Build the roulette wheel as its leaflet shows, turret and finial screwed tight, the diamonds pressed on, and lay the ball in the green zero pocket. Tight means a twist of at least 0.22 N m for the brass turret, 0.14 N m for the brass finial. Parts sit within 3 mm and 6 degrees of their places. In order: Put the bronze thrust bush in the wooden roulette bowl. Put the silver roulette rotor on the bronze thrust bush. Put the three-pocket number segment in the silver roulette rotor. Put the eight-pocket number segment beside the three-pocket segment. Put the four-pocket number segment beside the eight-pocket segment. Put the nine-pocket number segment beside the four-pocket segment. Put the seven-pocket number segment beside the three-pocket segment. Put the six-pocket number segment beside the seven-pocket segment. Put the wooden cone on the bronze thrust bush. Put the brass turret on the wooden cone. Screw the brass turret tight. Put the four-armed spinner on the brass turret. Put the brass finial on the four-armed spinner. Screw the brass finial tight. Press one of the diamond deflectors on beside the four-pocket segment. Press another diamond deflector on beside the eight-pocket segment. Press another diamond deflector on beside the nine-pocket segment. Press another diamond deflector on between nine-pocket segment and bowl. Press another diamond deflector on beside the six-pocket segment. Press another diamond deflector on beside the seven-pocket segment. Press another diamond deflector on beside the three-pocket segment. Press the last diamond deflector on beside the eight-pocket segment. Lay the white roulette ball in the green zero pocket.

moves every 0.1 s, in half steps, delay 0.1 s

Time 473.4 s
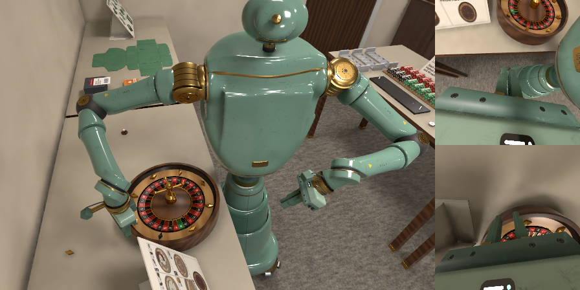C543 R428699362499600495439503579025e406631430 L558684378434575502503500600005e659645408

R406522489502518498500
R406524491502520498500
R408522491502520498500
R414522491502518498500
R422522492500516498500
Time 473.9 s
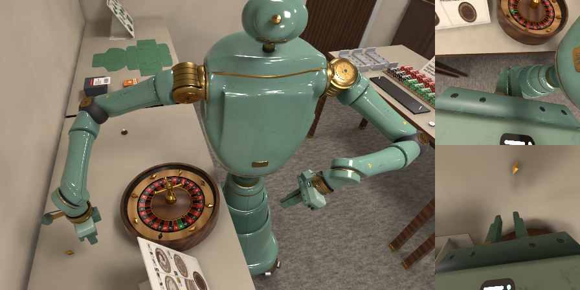C543 R405704359501600497452503588025e407634430 L557684378434575502503500600005e659645408

R434522492500514500500
R446522493502510500500
R458522494502508502500
R470524494500506502500
R480520495
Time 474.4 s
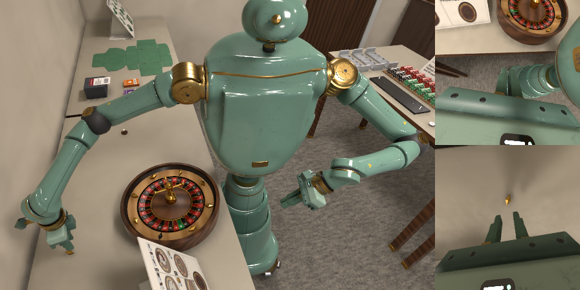C543 R385710357503600498465503593025e409639424 L557684378434575502503500600005e659645408

R490514497
R496508500
R500504500500502500500
R502500500
hold
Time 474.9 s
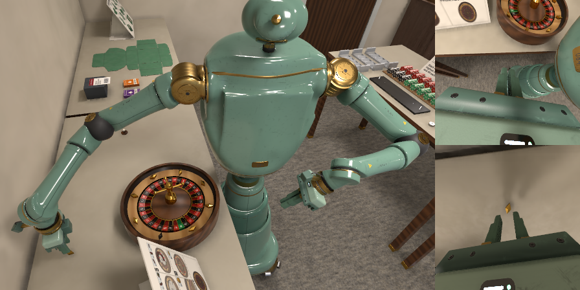C543 R382714357503600498466503594025e411642422 L558684378434575502503500600005e659645408

hold
hold
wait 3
R498506502
R498516502
R498526502
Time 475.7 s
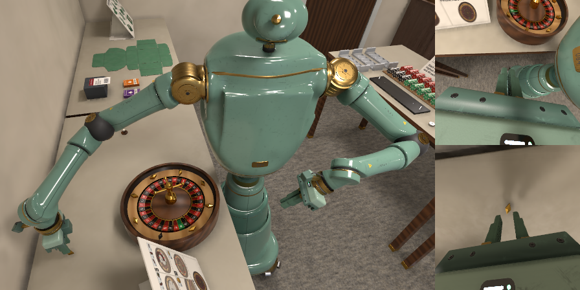C543 R382715357503600498467503594025e411643422 L558684378434575502503500600005e659645408

R498530502
R498530502
R498524502
R500518502
R500512500
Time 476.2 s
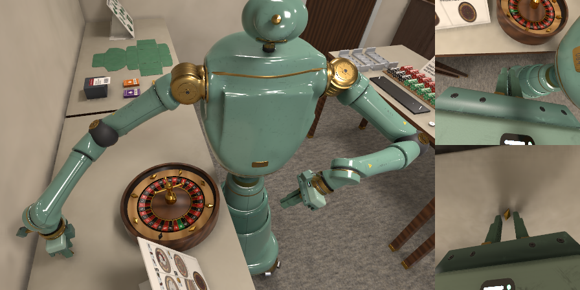C543 R381722357503600498467503594025e414647419 L557684378434575502503500600005e659645408

R500506500
hold
hold
hold
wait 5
R500500500500500500475
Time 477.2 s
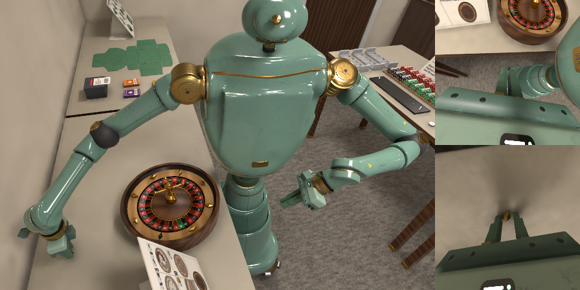C543 R381724357503600498467503594025e415648419 L558684378434575502503500600005e659645408

hold
hold
hold
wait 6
R502488500
R504474500
